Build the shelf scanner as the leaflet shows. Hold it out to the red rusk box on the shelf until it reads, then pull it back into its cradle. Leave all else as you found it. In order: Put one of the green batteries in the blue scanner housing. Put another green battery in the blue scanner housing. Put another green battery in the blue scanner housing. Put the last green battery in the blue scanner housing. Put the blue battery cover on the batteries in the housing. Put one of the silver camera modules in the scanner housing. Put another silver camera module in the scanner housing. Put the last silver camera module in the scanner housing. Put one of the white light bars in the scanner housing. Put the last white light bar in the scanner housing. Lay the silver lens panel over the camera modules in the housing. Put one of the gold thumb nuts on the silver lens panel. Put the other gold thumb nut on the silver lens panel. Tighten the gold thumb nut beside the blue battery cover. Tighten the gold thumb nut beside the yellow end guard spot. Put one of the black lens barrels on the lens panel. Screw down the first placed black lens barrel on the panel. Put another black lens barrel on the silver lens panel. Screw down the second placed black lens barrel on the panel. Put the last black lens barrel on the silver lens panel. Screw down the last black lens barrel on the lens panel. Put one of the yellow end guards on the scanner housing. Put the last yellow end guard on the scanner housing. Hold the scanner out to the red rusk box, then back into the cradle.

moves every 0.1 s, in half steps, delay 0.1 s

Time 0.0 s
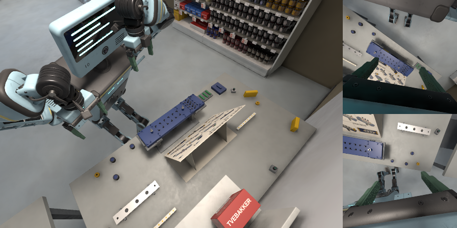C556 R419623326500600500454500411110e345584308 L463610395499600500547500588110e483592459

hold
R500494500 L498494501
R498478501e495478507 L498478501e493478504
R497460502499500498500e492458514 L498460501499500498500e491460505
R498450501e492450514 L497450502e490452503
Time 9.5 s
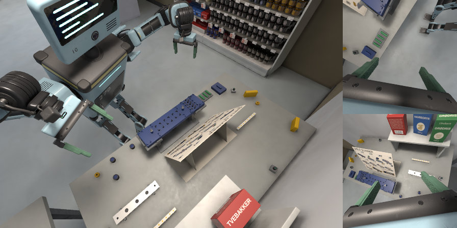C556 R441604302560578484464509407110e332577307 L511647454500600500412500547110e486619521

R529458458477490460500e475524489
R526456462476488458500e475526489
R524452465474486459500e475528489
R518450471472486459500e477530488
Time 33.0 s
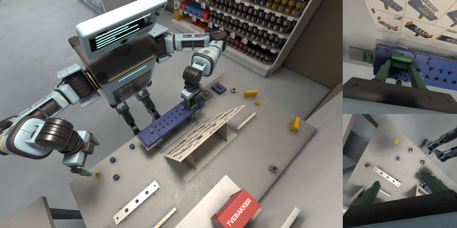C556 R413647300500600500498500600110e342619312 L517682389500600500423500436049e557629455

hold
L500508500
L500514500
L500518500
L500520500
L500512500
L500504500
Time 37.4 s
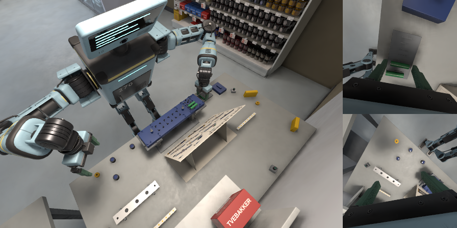C556 R413647300500600500498500600110e342619312 L540718431500600500564500423066e549638503

L500500500500500500460
L500500500500500500460
L500500500500500500490
L500500500500500500490
L500490500500500500490
L500472500
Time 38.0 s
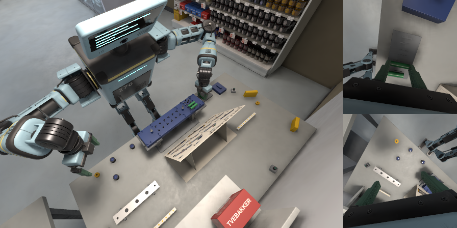C556 R413647300500600500498500600110e342619312 L540718431500600500564500423049e549638503

L498444499500510500500
L495416493500526500500
L492398488500542500500
L487392484503558500500
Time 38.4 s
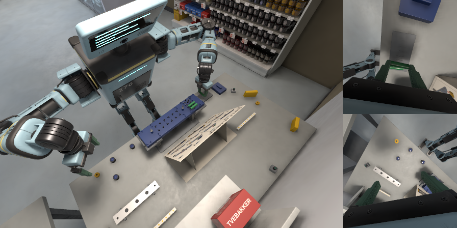C556 R413647300500600500498500600110e342619312 L540706430500600499557499418049e548636505

L480396473503570500500
L472406459502580501500
L459424443502584501500e530468426
L449446427503584500500
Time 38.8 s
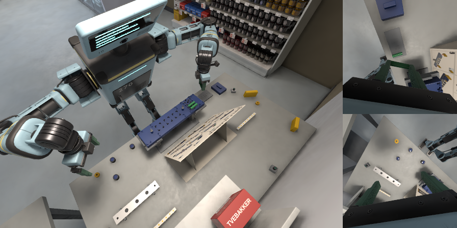C556 R413647300500600500498500600110e342619312 L535684425500600500510500401049e551632500

L442468416501580498500
L437486409500574500500
L438498415499566502500
L446502424499558502500e500486396
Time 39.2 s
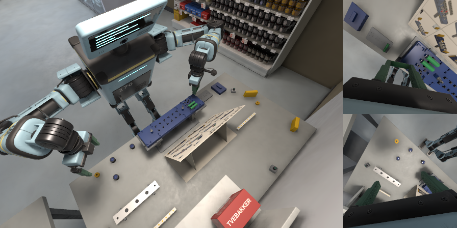C556 R413647300500600500498500600110e342619312 L523676407501600501451501413049e557626476

L459506443500546500500
L474510463500530500500
L488512480499514502500
L495506493
